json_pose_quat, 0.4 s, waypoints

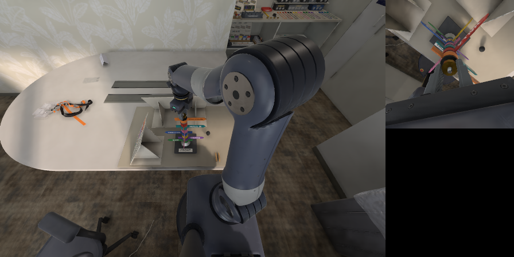R 425 201 324, 1 1 -100, 85 -53 0, 27. Base. Head 0 56. Camera 12 154 818, 56 0 -83, 0 -100 0
{"arm": {"position": [0.425, 0.201, 0.324], "rotation": [0.001, -0.875, -0.485, -0.005], "gripper": 0.027}, "base": [0.000, 0.000, 0.000], "head": [-0.002, 0.979]}

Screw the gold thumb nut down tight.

{"arm": {"position": [0.424, 0.201, 0.325], "rotation": [0.000, -0.876, -0.483, -0.004], "gripper": 0.043}}
